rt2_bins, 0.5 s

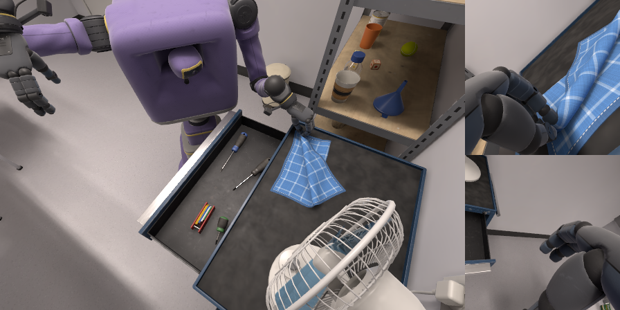R 438 -280 477, 0 0 -100, 100 0 0, 83, tips 17 -11 104, 26 92 107, 7 92 107. L 450 382 139, 23 20 -95, -70 -64 -30, 0, tips 17 -33 105, 26 -45 107, 7 -45 107. Camera 903 47 772, -55 8 -83, 22 97 -6

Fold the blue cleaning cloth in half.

0 128 128 128 128 128 128 0 128 128 128 128 128 128 128 128 128 128 128 128 128 128 128 211 128 135 129 128 123 129 128 124 128
